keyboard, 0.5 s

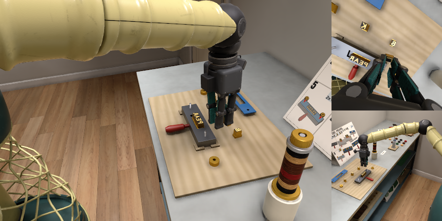R 113 377 501, 2 100 -4, 41 -4 -91, 16. Camera 468, -4 57 82, 100 8 0

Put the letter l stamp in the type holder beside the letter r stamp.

> a32 r1 w61 k4 e52 x16
